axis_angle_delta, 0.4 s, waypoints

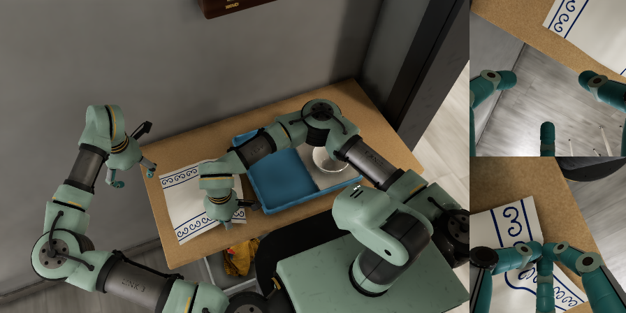R 346 174 37, -3 0 -100, -50 87 2, 0, tips 0 -15 144, 4 -2 145, -4 -1 145. L 524 366 146, 9 0 -100, -50 -87 -4, 73, tips 0 45 147, 39 -22 146, -39 -22 146. Base. Camera -74 246 1006, 53 -15 -84, -35 -94 -5

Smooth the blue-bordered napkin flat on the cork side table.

right position: 0.6 0.1 2.2; gripper: 3.7; thumb: 0.0 2.3 -1.5; index: -3.6 -1.6 -3.5; middle: 3.5 -1.7 -3.4
left gripper: 7.4; thumb: 0.0 0.0 0.0; index: 0.0 0.0 0.0; middle: 0.0 0.0 0.0
base: 0.0 0.0 0.0
